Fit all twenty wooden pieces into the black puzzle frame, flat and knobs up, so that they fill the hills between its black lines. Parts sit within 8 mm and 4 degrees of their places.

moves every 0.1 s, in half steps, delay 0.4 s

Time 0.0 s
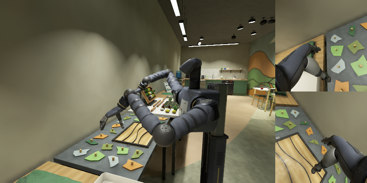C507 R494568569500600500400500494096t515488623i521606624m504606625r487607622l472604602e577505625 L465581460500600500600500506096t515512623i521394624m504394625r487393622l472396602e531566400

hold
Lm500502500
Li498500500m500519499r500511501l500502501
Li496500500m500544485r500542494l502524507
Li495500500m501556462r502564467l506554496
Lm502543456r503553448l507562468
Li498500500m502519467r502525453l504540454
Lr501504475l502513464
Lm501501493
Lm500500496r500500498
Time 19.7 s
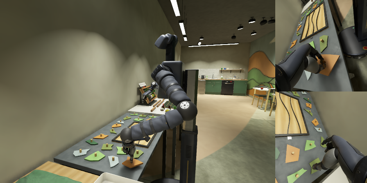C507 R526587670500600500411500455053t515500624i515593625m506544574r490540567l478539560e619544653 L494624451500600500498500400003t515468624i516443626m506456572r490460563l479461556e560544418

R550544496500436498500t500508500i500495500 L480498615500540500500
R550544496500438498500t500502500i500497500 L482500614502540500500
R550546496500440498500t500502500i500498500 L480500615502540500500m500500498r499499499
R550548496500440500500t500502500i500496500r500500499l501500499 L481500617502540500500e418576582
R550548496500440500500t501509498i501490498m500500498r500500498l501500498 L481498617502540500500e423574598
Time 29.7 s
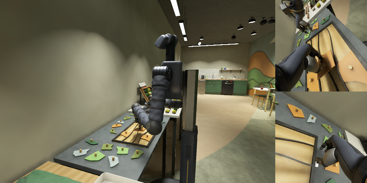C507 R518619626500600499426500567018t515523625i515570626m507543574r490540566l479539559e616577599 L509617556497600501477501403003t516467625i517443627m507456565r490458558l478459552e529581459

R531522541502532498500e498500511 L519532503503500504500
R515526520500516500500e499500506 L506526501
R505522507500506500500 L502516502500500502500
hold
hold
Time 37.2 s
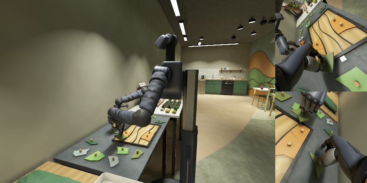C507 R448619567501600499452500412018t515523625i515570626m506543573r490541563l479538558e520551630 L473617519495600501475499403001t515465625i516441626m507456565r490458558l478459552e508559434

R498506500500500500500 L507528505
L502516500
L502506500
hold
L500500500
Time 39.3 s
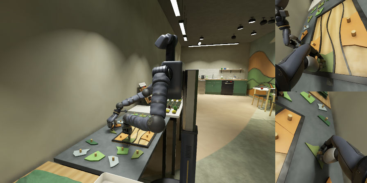C507 R444631573500600500436500423001t515535625i516559626m507543572r490541563l479539557e523555628 L485629527500600502513502401001t515465625i516441626m507456565r490458558l478459552e527567436

R534448496500510500500m500500497r500501498l500501499 L500482498500498500500t500504500i499496500
R556454495500516500500 L493462493500494500500t500510500i499491500m500499503r500500502l500501503
R574474494500522500500m500500497l500501499 L475452472500474500500m500500504l500501504
R586492492500524498500m500501498r499501499 L453450449498452500500t500506500r500501506l500501503
R590500491500526498500 L433468426498430498500i500499500m499502505e552494485
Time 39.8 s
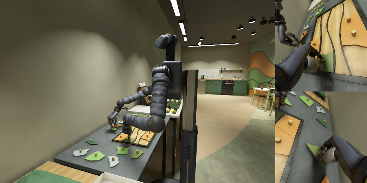C507 R446622573500600500434500425002t515535625i516559626m506544568r490541559l479540553e524553633 L485629527500600502513502401006t515468625i515438626m507456565r490458558l478459552e527567436

R590500491500526498500 L416488410500414498500r500501505l501500502e566512505
R590500493499526494500 L411500403500408500500m499501504r500500502e567528527
R588498494499526492500 L409502402498408500500m500500502r500500502e554540548
R582500495499526492500 L409502402496408501500m500499502l500500502
R576502496501524492500 L409502402496408501500
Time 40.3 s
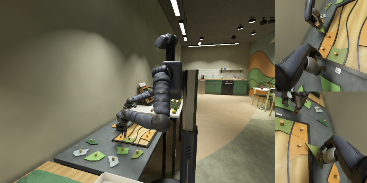C507 R467617571500600500419500441002t515535625i516559626m507545565r490542558l478541552e538556644 L473618514500600501553501415018t515476625i515430626m507457570r490459563l478460556e533564431

R564510496500518490500 L414500407498410500500
R550518496498514490500 L419502412498416500500m500499501
R532528497498510490500 L431510428498430500500
R518532499501506492500 L447518446498446500500
R508526499501502494500 L468524469498468500500
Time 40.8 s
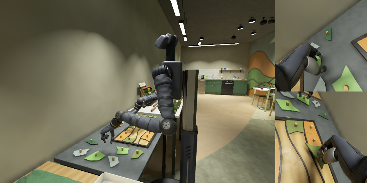C507 R490617570506600499408505461002t515535625i516559626m507545565r490542558l478541552e555563646 L448618487500600501599500484018t515477625i515430626m506457573r490459566l478460559e544574444

R502518500 L486526486498486500500
L495518497
R502502500
hold
hold
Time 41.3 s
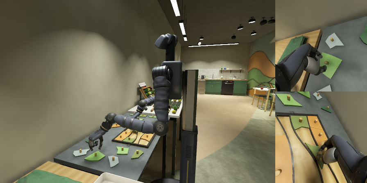C507 R497624570513599497406512467002t515535625i516559626m507545565r490542558l478541552e560566645 L435622472500600500594500533018t515476625i515430626m506456574r490459566l478460559e536582460

R500506498498502500500 L500510502t500495500i500507500
R498510498t502509498 L502522500t500494500
R496510499498502500500 L502528500t500494500i500508500
R494510501500500502500 L500526500t500494500i501508500
R500516500502500514500 L500520500t500495500i501508500
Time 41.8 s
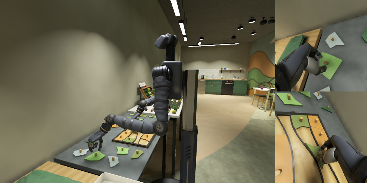C507 R497625569513599497406512467002t515535625i516559626m507545565r490542558l478541552e560567644 L434624472500600500594501534018t515476625i515430626m506456574r490459566l478460559e536582461

R508516499504500526500 L500512500t500495500i501508500
R510510498506500521500 Lt500499499i501507499
Lt500495498i501507497m500500499
L500502500t501491497i502509496m500500497r500500497l501500498
Lt501489497i501506497
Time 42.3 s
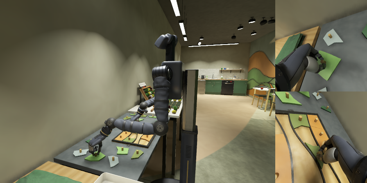C507 R496629569507600497405505468002t515534625i516559626m507545565r490542558l478541552e562568643 L434630472500600500594500534004t515468625i516441627m506456574r490459566l478460559e537583462

Rt501507498i501494498 L500498500i501508498m500500497l501500497
Rt500502499i500498499 L500482502t501491498m500500497r500500497
Rt500499500i500501500 L503464506500502500500m500500497l500500498
Rt500498500i500502500 L513442520500514500500
R500498502t500497500i500503500 L529432538500530500500i502509497m500500497r500500497l500500498
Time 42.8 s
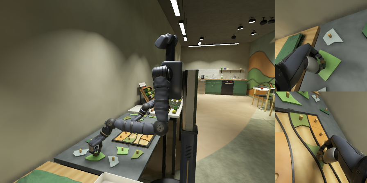C507 R497629569500600499405499468002t516535625i516558626m507545565r490542558l478541552e567570643 L434631472500600500594500534003t515467624i516443626m506456572r490459563l479460557e537583462

R500486502t500496500i499504500e493492509 L551452565500550498500e526480447
R499472504498502500500t500490500i499510500m500499503r500498503l500499502 L567482588500568498500
R495454519500508500500t500492500i500508500m500499505r501497504l501498503 L575498599500576500500t502492498i501509497m500499497r499499498l500499499
R488446540500514500500i500506500m500500505r500499506l500499505 L577502601502578500500
R481464568500522500500m500501504r500500505 L577502601502578498500
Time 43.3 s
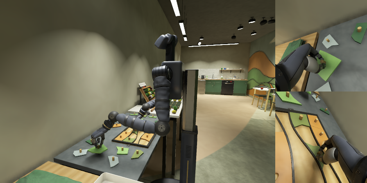C507 R497629569500600499405500468006t515532625i516561626m507545565r490542558l478541552e567569643 L439618478499600500598501519003t514467624i516443626m506456567r491460560l479460554e538581458

R473488596502532498500m500501503l500500503 L575500601502578498500
R471500606500536498500r500500502 L573500601502578498500
R471500606500536500500m499500502l501500502e517472530 L575500601502578500500
R471500606500536500500r500500501 L575502599502576500500
R469500606502538500500 L575500599502576498500
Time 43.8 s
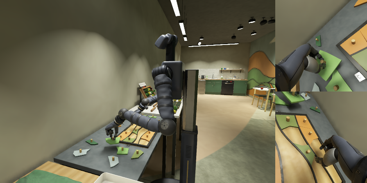C507 R494619580500600499402499481019t515524625i515570626m507544571r490540564l478539557e568565648 L459617504500600499587500450003t515467624i516443626m506455564r490459558l478459553e543574443

R471502606502538500500m500499501 L573500599502578498500
R471502606500536500500 L573500599502578498500e435518551
R469500606500536500500m500499501 L575500601502578498500e439526571
R471500608502536500500m500500501 L576500603502578498500e437526587
R471500606502536500500 L574498603501576496500
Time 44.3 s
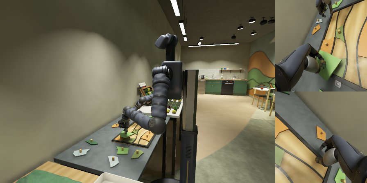C507 R485619609500600499401500516019t515523625i515570626m506544573r490540566l479539559e572558655 L480617531500600499533499405003t515467624i516443626m506455564r490459558l478459553e529571440

R471500604500536500500 L574498603501576496500
R471500604500536500500e480492503 L576498603499578494500
R471500604502536500500e476492502 L576498603499578494500
R473500596502534500500e473498498 L573496597501572494500
R477502583500530500500e475500496 L567500588501566494500
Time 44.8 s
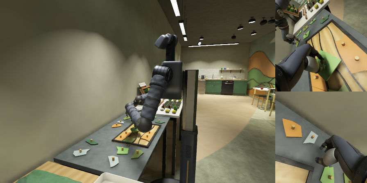C507 R477619639501600499412501548019t515523625i515570626m506543574r490540566l479539560e572555658 L500617558501600499462500407003t515467624i516443626m506455564r490459558l478459553e512577460

R482510564502522502500 L551516567501550494500
R487518545502516502500 L534530545501534494500
R492522526502510500500i500499500 L518534521501518496500
R496520511 L506528509
R500514502 L502516502
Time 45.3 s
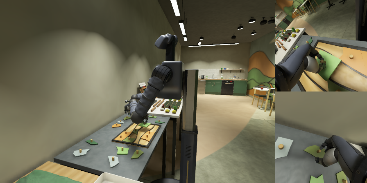C507 R470620664501600499431501572019t515523625i515570626m506543574r490540566l479539560e566554658 L519618584505600497413503451003t515467624i516443626m506455564r490459558l478459553e502577496

L502504498500500500500
hold
L500500500
Rt500507500i500495500 L498500500500498500500
R500508498i500494500 L498504498502494498500
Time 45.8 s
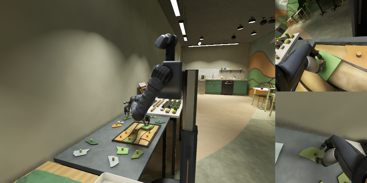C507 R469625669501600500435501576018t515523625i515570626m506543574r490540566l479539560e563555656 L523625588507600496408505462003t515467624i516443626m506455564r490459558l478459553e503576507

R500516500t500507500i500494500 L495510497501492496500
R500522500t500506499i500494499 L494512499501494496500
R500522500t500506500i500494500 L494510503502498500500
R500518500t499506500i500494500 L500514500505498507500
R500510500t500504500 L506516497506500513500
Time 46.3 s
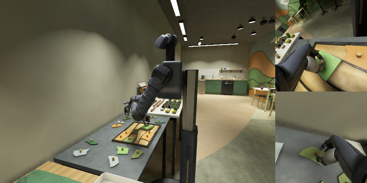C507 R469626669501600500435501576011t515529625i515566626m506543574r490540566l479539560e563556656 L523625588508600497409506459003t515467624i516443626m506455564r490459558l478459553e503576506

Rt500503499i500497499 L504512497506500511500
R500502498t501507497i501493497m500500498r500500498l500500498
R500502500i501492497m500500497r500500497
Rt501509497i501492497l501500497
R500498500i501492498m500500497r500500497 Lt501494499i501507498r500499499l500500499
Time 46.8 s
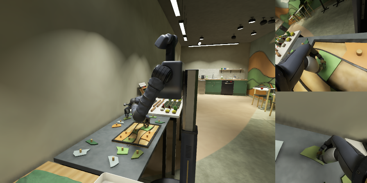C507 R468630669500600500435500576002t515534625i515560626m506544574r490540566l479539560e562557654 L522629588503600501409503458003t516468625i516443626m506455564r490459558l478459553e505577503

R500486498m500500497r500500497l501501498 Lt500498499i500502499r500499500l500500499
R501472496500498500500m500500497l500500498 Lt500501500i500499500r500501500l500500501
R502450489500490500500m500500497r500500497l500500498 Lt500502500i500498500r500501500l500500501
R506438475500476500500 L500498500t500503500i500497500
R509450446500452500500m500500497r500501498l500501498e534464533 L500482498t500505500i499496500
R515472417500430500500e536464533 L496466490500502500500t500510500i499487499m500500502r500500502l501501502
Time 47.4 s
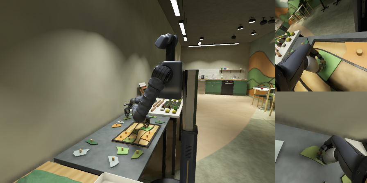C507 R469630669501600500435501576002t515535624i516559626m506544570r490540562l479540556e562557654 L522629588502600501409503458004t516468625i516443626m506455564r490458557l478459552e505577503

R519488404498420500500e531468525 L487452468500508500500t500506500i499489499m500503505r500500506l501502503
R518496400498416500500m500500498r500501499l500501499e520470521 L474450439498512502500i500493499m500501504l501501502
R518500398498414500500 L459468411498518502500r500500504l500500502
R518500398500412500500 L452490392500524500500t500499500m500500502r500500502l500500502
R518500398498412500500 L446500383500526500500m500500502r500500502
